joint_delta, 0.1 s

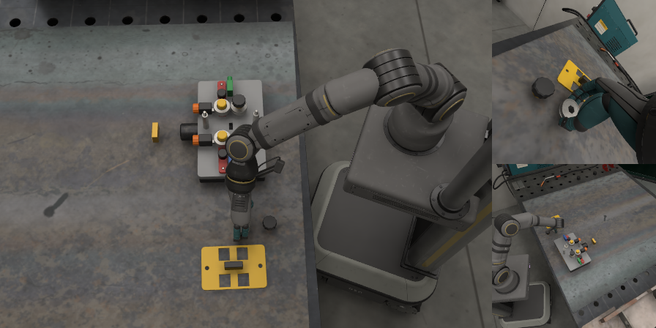R joints -56 35 -21 96 63 51 -104, 360 378 18, 0 0 -100, -22 97 0, 33, tips 13 16 105, 20 61 105, 5 62 105. Torso joints 505. Base. Camera 216 764 1215, 14 -40 -91, -93 -36 1

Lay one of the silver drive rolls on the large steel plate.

R500500500499499500501504t500498500i500503500m500502500 B500500500
